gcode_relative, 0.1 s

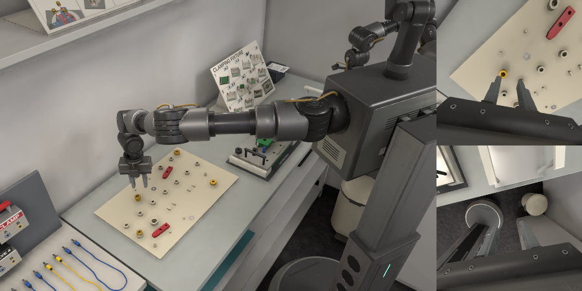R 427 -252 201, 0 0 -100, 50 -87 0, 44. L 426 698 90, 1 -1 -100, -39 -92 0, 33. Base. Camera -552 832 1043, 70 -33 -63, -43 -90 0

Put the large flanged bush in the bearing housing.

T2 G91 G1 X-0.3 Y2.5 Z-4.9 A-0.1 B0.2 C0.2 S33.3
